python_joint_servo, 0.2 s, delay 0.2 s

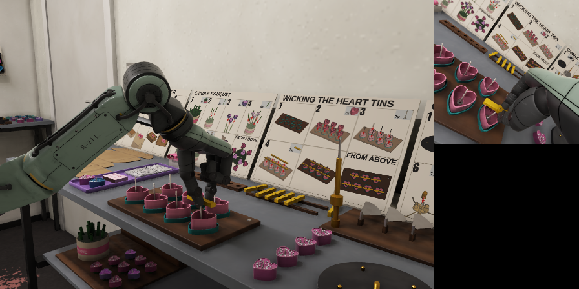R joints 42 -1 129 24 -94 -29, 458 -202 86, 6 0 -100, 100 -5 6, 0, tips 21 43 149, 22 69 151, 8 54 76, -14 51 67. Torso joints 670. Base. Camera -26 -736 329, 68 71 -19, 72 -70 0
arm.servo_j([0.727, -0.020, 2.257, 0.420, -1.642, -0.512])
arm.gripper.move(0.000)
arm.move_thumb(0.021, 0.043, 0.149)
arm.move_index(0.022, 0.069, 0.151)
arm.move_middle(0.008, 0.054, 0.076)
arm.move_ring(-0.014, 0.051, 0.067)
torso.move(0.670)
base.move(0.000, 0.000, 0.000)

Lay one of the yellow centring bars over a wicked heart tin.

arm.servo_j([0.731, -0.032, 2.241, 0.421, -1.616, -0.526])
arm.move_thumb(0.022, 0.053, 0.146)
arm.move_index(0.023, 0.058, 0.148)
